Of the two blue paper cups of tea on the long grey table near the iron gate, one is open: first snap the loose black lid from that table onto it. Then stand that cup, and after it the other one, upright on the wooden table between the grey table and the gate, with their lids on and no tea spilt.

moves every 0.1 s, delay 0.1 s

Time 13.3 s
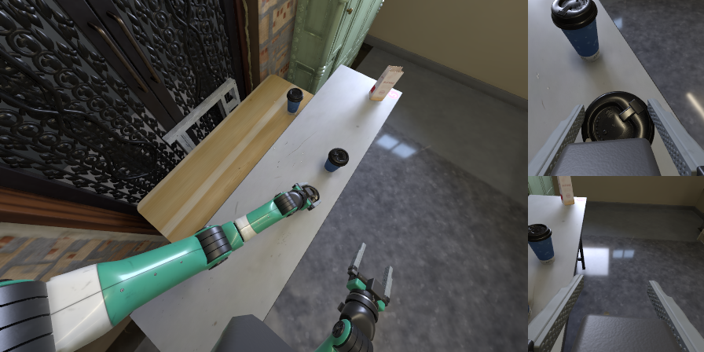C569 R583645241563547562571500429080e502628160 L550678301557574536553500415078e465614248

L497501498
hold
L499501499
hold
hold
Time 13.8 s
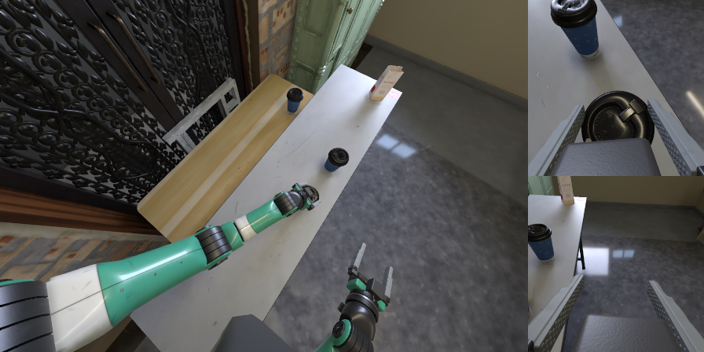C569 R583645241563547562571500429080e502628160 L550678301556575535553500415078e465614248

hold
hold
L499501499500500500510
L499500499
hold
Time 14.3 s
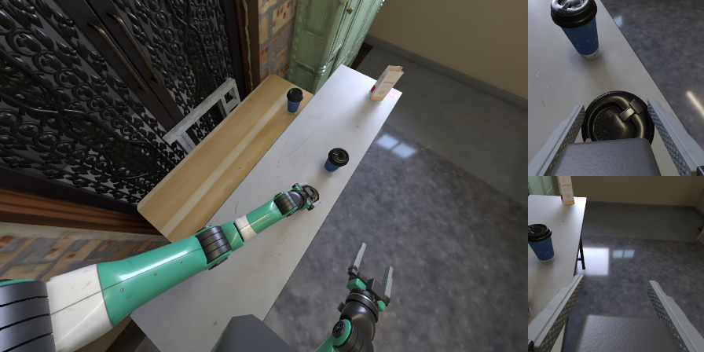C569 R583645241563547562571500429080e502628160 L549678301556575535553500415080e465614248

L500500500
L500501500
L501500500
L502494501
L502487501
